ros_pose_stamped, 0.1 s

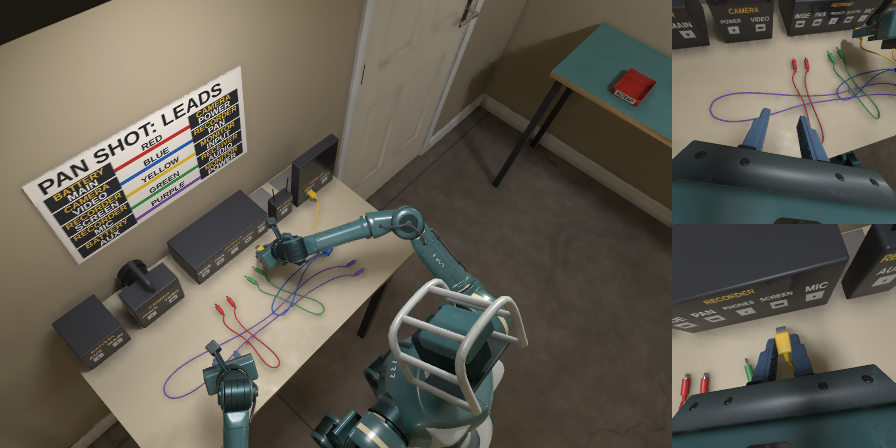R 636 -1 62, 61 1 -79, 1 -100 0, 19. L 434 303 160, 56 -27 -79, -43 -90 0, 38. Base. Camera 89 465 1316, 30 -46 -83, -74 -67 10
right_pose: {position: {x: 0.6356, y: -0.0014, z: 0.0619}, orientation: {x: -0.946, y: -0.005, z: -0.324, w: 0.002}}
right_gripper: {position: 0.0191}
left_pose: {position: {x: 0.4336, y: 0.3031, z: 0.1598}, orientation: {x: 0.921, y: -0.211, z: 0.319, w: 0.073}}
left_gripper: {position: 0.0384}
base: {forward: 0.0000, left: 0.0000, turn_left: 0.000}

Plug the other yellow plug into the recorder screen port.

right_pose: {position: {x: 0.6556, y: -0.0023, z: 0.0519}, orientation: {x: -0.946, y: 0.004, z: -0.324, w: -0.001}}
right_gripper: {position: 0.0000}
left_pose: {position: {x: 0.4332, y: 0.3024, z: 0.1600}, orientation: {x: 0.921, y: -0.211, z: 0.319, w: 0.073}}
base: {forward: -0.0001, left: -0.0001, turn_left: 0.000}
